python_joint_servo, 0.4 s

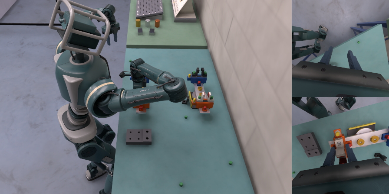R joints 116 38 -106 139 -75 76 -54, 270 -113 149, -1 0 -100, 51 86 0, 32. L joints 101 79 -78 123 -75 108 -28, 337 335 230, 1 -1 -100, 96 27 0, 47. Torso joints 405. Base. Camera -212 -964 1110, 38 60 -70, 85 -52 2
right.servo_j([2.018, 0.669, -1.845, 2.419, -1.315, 1.320, -0.934])
right.gripper.move(0.032)
left.servo_j([1.767, 1.373, -1.358, 2.141, -1.309, 1.878, -0.480])
left.gripper.move(0.047)
torso.move(0.405)
base.move(0.000, 0.000, 0.000)

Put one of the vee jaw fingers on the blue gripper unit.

right.servo_j([2.096, 0.684, -1.784, 2.388, -1.186, 1.370, -0.983])
right.gripper.move(0.046)
left.servo_j([1.769, 1.373, -1.357, 2.141, -1.307, 1.880, -0.481])
torso.move(0.404)
